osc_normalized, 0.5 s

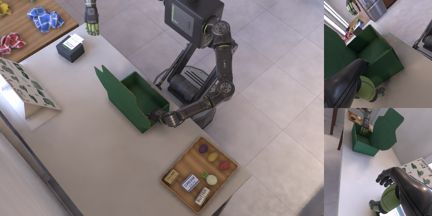R 413 -370 952, 6 7 -100, 62 78 9, 51, tips 15 14 124, 21 80 125, 4 80 125, -13 81 122, -28 82 110. L 515 244 806, 1 -5 -100, 4 100 -5, 28, tips 15 -25 125, 21 -69 125, 4 -69 125, -13 -69 121, -27 -71 109. Base. Camera 1149 892 2506, -36 -35 -87, -72 70 1

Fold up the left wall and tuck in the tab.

[0.000, 0.000, 0.000, 0.000, 0.000, 0.000, -0.07, 0.000, 0.000, 0.000, 0.000, 0.000, 0.000, 0.000, 0.000, 0.000, 0.000, 0.000, 0.000, 0.000, 0.000, 0.000, 0.002, 0.237, 0.002, 0.000, 0.000, 0.000, 0.41, 0.000, 0.000, 0.000, 0.000, 0.000, 0.000, 0.000, 0.000, 0.000, 0.000, 0.000, 0.000, 0.000, 0.000, 0.000, 0.000, 0.000, 0.000]
